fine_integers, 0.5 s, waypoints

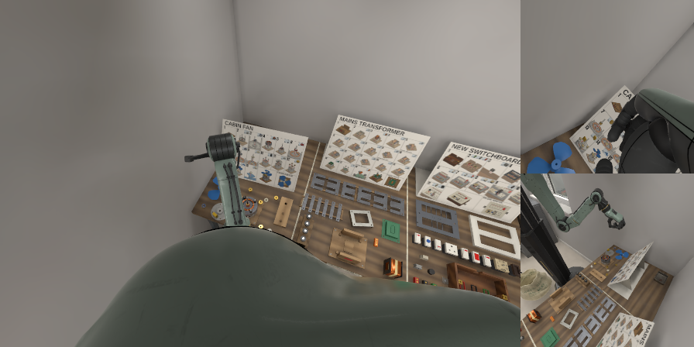R 604 -17 329, 1 8 -100, 98 -18 0, 15, tips 22 32 129, 23 81 130, 8 53 89, -13 49 80. Base. Head -17 57. Camera 95 -20 1001, 52 -16 -84, -30 -95 0
60409,-1668,32947,-23715,-19742,-983,1513,2236,3245,12883,2314,8059,13050,812,5276,8943,-1332,4854,7970,0,0,0,-3024,10006

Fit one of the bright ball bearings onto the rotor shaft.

60476,-1807,32891,-23694,-19731,-996,1531,2247,3267,12890,2315,7993,13042,812,5281,8900,-1332,4847,7920,-6251,-375,1257,-3030,10004
